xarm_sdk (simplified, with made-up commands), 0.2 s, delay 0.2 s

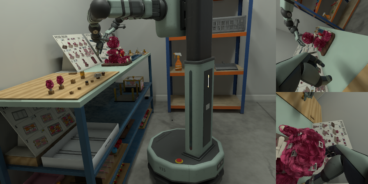R 691 15 967, 20 -4 -98, 22 98 0, 81, tips 12 -10 103, 18 89 104, 4 89 105, -11 90 102. L 456 301 909, 30 5 -95, -55 83 -13, 18, tips 12 -18 104, 13 -61 106, 6 -36 63, -8 -34 56. Base. Camera -676 1108 1026, 67 -68 -28, -72 -69 -7
right.set_servo_cartesian([690.6, 14.6, 967.4, 179.8, 11.8, 167.5])
right.set_gripper_position(850)
right.move_thumb(12.2, -10.4, 102.9)
right.move_index(17.7, 88.6, 104.0)
right.move_middle(3.6, 89.4, 104.9)
right.move_ring(-10.8, 90.2, 102.0)
left.set_servo_cartesian([456.0, 301.2, 909.0, -172.3, 16.0, -144.2])
left.set_gripper_position(191)
left.move_thumb(12.5, -18.0, 104.4)
left.move_index(13.1, -61.0, 105.7)
left.move_middle(5.6, -36.5, 62.9)
left.move_ring(-8.4, -33.9, 55.7)
base.move(0.0, 0.0, 0.0)

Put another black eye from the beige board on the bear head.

right.set_servo_cartesian([690.4, 14.6, 967.4, 179.7, 11.9, 167.5])
right.move_thumb(12.6, -9.7, 103.4)
right.move_index(17.8, 89.4, 103.9)
right.move_middle(3.7, 89.5, 105.4)
right.move_ring(-10.7, 90.3, 101.8)
left.set_servo_cartesian([394.3, 368.8, 907.6, -174.5, 10.3, -141.8])
left.set_gripper_position(192)
left.move_thumb(12.6, -18.2, 104.9)
left.move_middle(5.6, -36.4, 62.0)
left.move_ring(-8.4, -33.4, 55.1)
base.move(0.0, -0.1, 0.0)
